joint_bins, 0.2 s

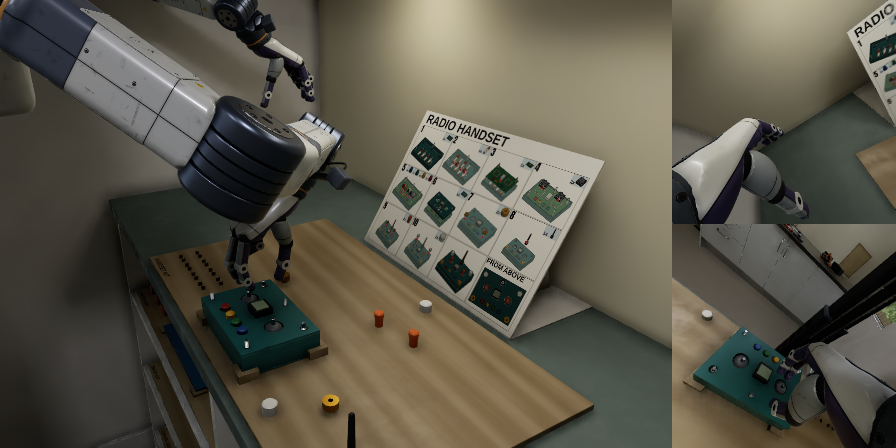R joints 43 45 -68 96 86 -104 -127, 370 -242 92, 0 0 -100, -100 8 0, 35, tips 15 22 124, 24 72 126, 7 71 125, -10 41 58, -22 41 52. L joints 94 37 -107 90 -122 56 -113, 663 166 269, 0 0 -100, -100 1 0, 96, tips 15 12 123, 21 -106 124, 4 -106 125, -13 -106 122, -28 -104 102. Torso joints 891. Base. Camera 21 -934 509, 53 75 -39, 82 -58 0

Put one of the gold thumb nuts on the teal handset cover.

147 99 113 96 131 129 123 92 128 128 128 128 128 128 128 128 128 128 127 131 128 127 130 128 128 128 129 127 129 129 255 128 128 128 128 128 128 128 128 128 128 128 128 128 128 128 128 128 128 128
